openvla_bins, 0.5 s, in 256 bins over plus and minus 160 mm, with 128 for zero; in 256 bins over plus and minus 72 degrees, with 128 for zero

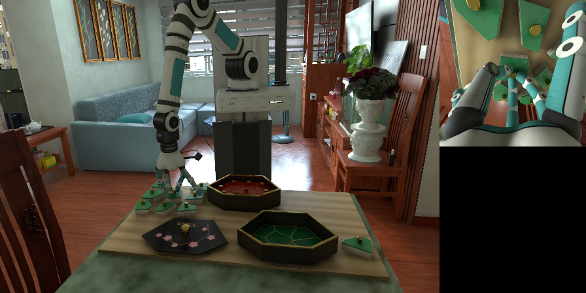R -165 155 1051, 5 95 31, -74 24 -63, 11, tips 0 -13 147, 106 -35 135, 8 11 147, -8 11 147, -108 -35 132. Base. Camera 514, -5 -95 -31

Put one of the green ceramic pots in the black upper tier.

131 87 110 128 123 126 0 128 128 128 123 129 131 128 128 128 128 128 128 129 128 129 128 128 128
